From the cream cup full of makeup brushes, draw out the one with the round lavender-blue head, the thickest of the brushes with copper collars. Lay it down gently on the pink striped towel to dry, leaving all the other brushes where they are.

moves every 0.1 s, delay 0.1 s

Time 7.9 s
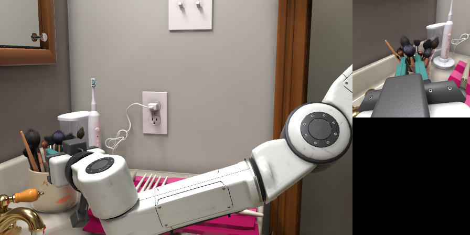C509 R443546439442500581581494558017e558530400

R500499500500500500496
hold
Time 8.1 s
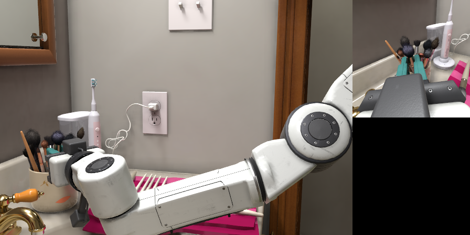C509 R443546439442500581581494558014e558530400

R500500500500500500496
Re500498496
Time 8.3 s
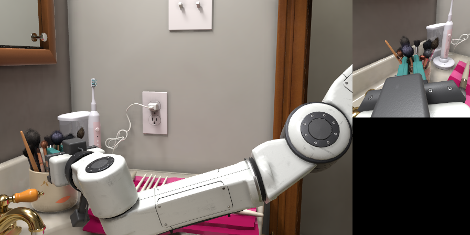C509 R443546439442500581581494558013e558530400

hold
hold
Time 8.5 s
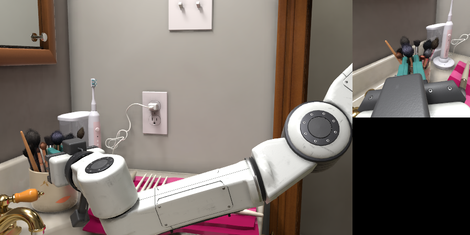C509 R443546439442500581581494558013e558529399

R500500500500500500506
hold
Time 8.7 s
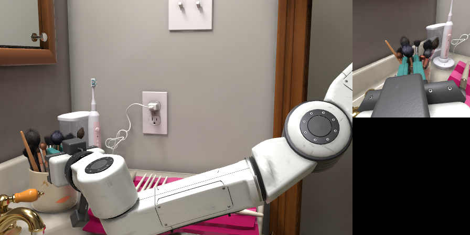C509 R443546439442500581581494558013e558529399

hold
R500498500
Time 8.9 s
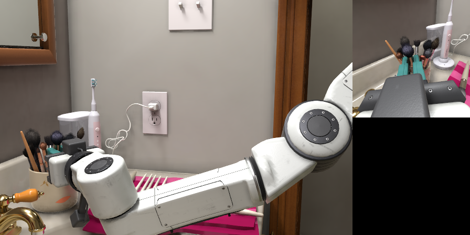C509 R443546439442500581581494558013e558529399

R500496499
R501494498
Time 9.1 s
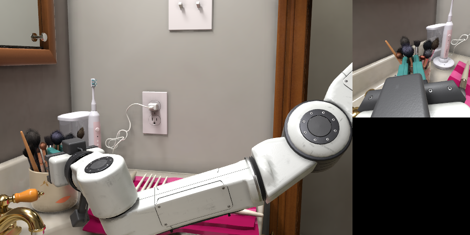C509 R443546439442500581581494558013e558529399

R501494498
R501494498
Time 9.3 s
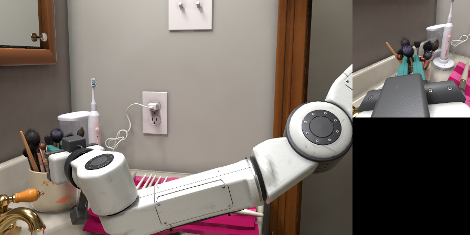C509 R443545439442500581581494558013e559530398

R501492498
R501491497
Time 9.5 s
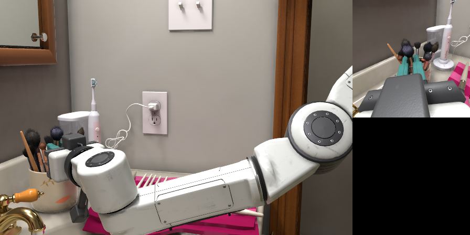C509 R443543438442500581581494558013e559530398

R502490497
R502488496
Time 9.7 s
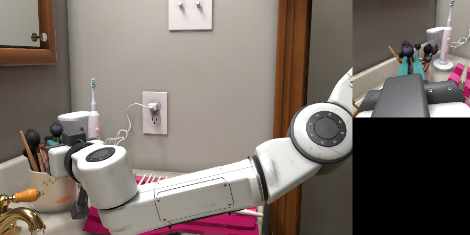C509 R443541438442500581581494558013e560530396

R502487496
R501487497
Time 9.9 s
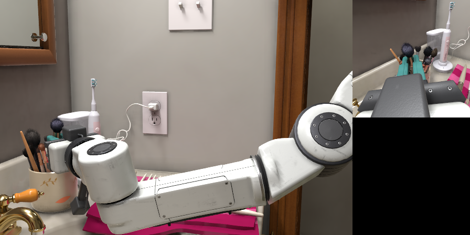C509 R444538437442500581581494558013e560530395

R501487497
R501488496
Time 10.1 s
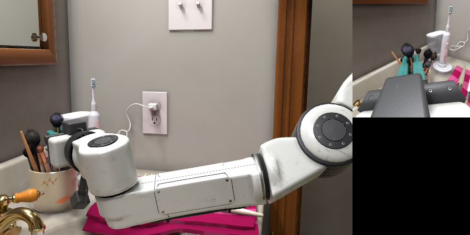C509 R444536436442500581581494558013e561530394

R502489497
R501493498
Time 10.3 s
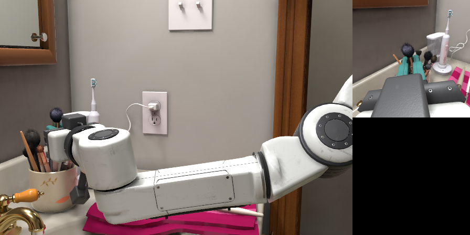C509 R444534435442500581581494558013e561530393

hold
hold
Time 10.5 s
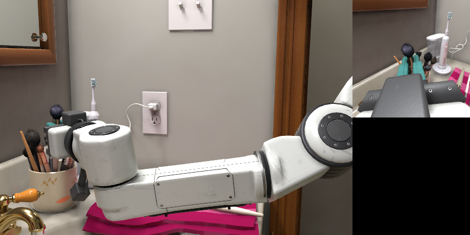C509 R444533435442500581581494558013e561530392

hold
R501496499
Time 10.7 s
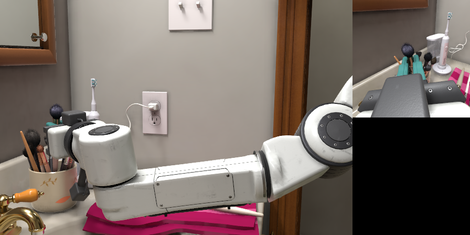C509 R444533435442500581581494558013e561530392

R502492497
R503490496
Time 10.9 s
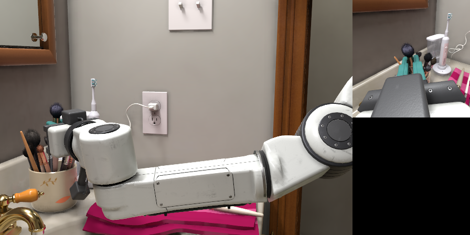C509 R445531435442500581581494558013e562530391

R504488496
R503486496
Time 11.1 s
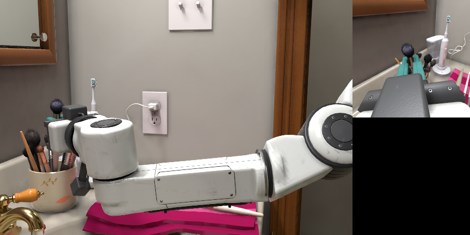C509 R445529434442500581581494558013e562530390

R502485496
R502485496
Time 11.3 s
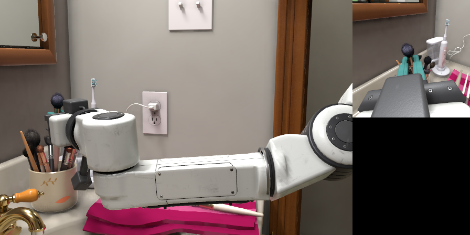C509 R446526433442500581581494558013e563529389

R503485495e502497490
R504486492
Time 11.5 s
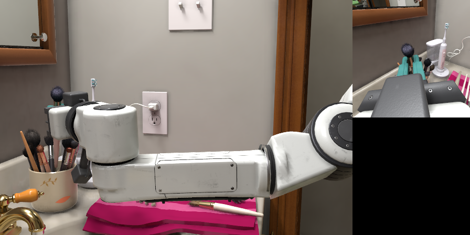C509 R446524432442500581581494558013e563529388

R505488490
R506489491
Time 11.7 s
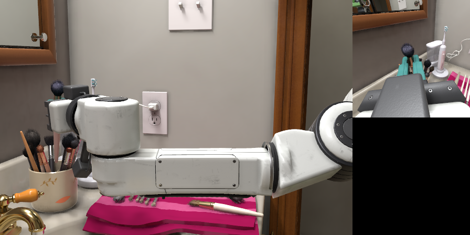C509 R447520430442500581581494558013e564528385

R507489492
R508490493
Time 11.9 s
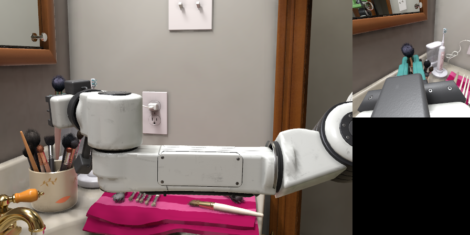C509 R449518428442500581581494558013e565528383

R508491494
R509493495500499498500
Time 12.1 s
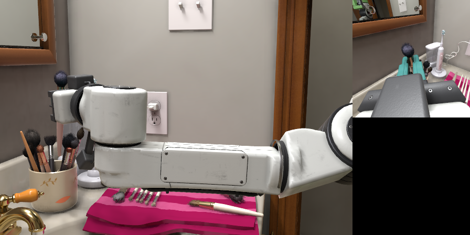C509 R450517427442500581581494558013e566529383

R511494495501497496500
R512496496502495493500
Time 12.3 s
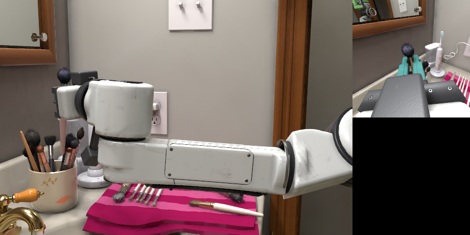C509 R452515426440501580579491560013e569530380

R512497498502495491500
R512498499502494491500e517503486
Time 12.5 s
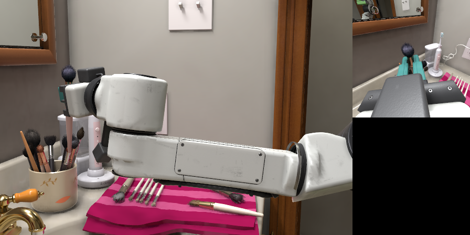C509 R455514425437504577576485563013e573531378

R513499500502493490500
R513500501503493490500
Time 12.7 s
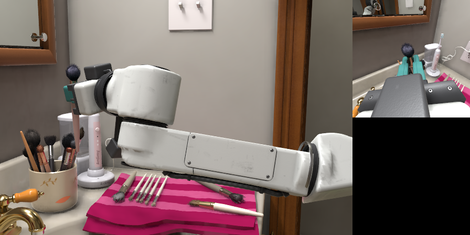C509 R458514425433508574571479567013e576532375

R513501502503493489500
R514503503502493488500
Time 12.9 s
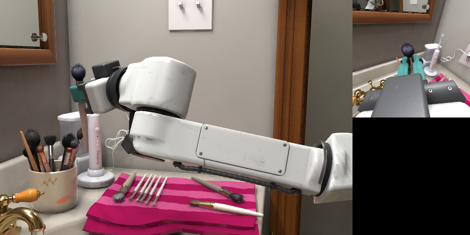C509 R460514425431510571567473569013e578532373

R516503502502492488500
R516504503503492488500
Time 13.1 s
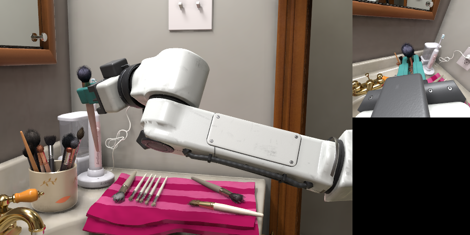C509 R464515426427517566559465573013e583531368

R516506504503492487500e511488480
R515507506503492487500
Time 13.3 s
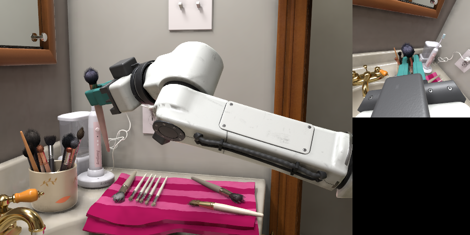C509 R466516427425520563553460575013e584531367

R515507506503491487500
R515508508503491486500
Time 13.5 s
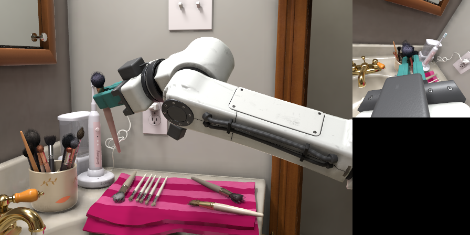C509 R470518428423528558541453578013e587527361

R516509507503491486500
R516509508503491486500
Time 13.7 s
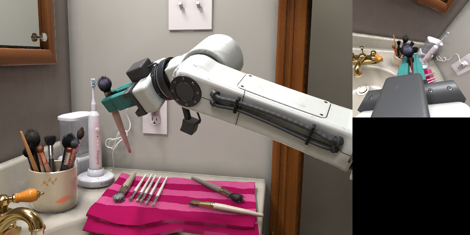C509 R474520430423534553531447579013e588526360

R515510509503491485500e497500501
R515510510504490485500
